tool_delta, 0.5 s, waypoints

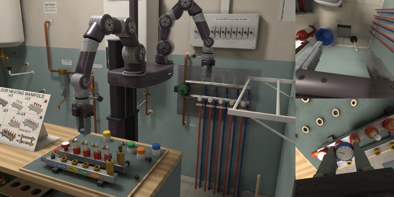R -282 474 1129, 1 100 0, 77 0 -64, 38. L 378 351 1712, 0 100 0, 50 0 87, 94. Base. Camera 1505, 0 28 96, 100 0 0

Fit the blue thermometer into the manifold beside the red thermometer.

R383443525501499500490 L500499500500500500500 B500500500
